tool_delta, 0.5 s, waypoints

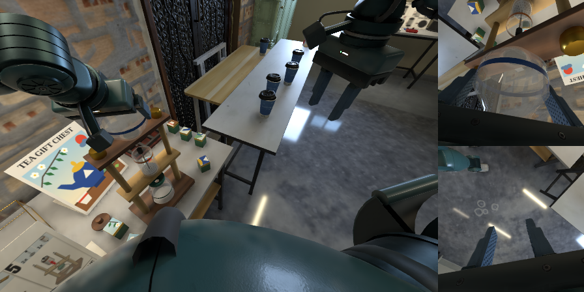R 221 207 297, 0 100 0, -37 0 93, 46. L -221 243 308, -11 82 56, -98 0 -19, 100. Base. Head -15 48. Camera 653, 0 74 67, 100 0 0

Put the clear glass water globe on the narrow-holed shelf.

R500500500 L502499501500500500486 B500500500 E499500
